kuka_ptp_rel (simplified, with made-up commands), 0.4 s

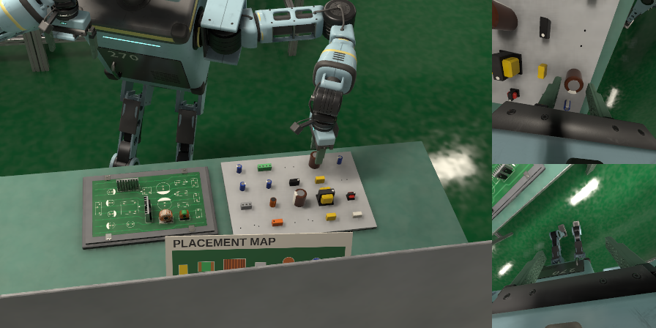R joints 129 27 -51 129 -51 115 -65, 269 -129 1149, 0 0 -100, 0 -100 0, 110. L joints 102 114 -81 118 -87 82 -66, 271 577 916, 0 0 -100, -94 -34 0, 47. Torso joints 400. Base. Camera 1500 529 2267, -64 -8 -76, -19 98 6

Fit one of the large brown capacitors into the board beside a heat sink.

L: PTP_REL {A1 -1.20, A2 -0.50, A3 -2.31, A4 -0.24, A5 -1.25, A6 -3.22, A7 0.20}
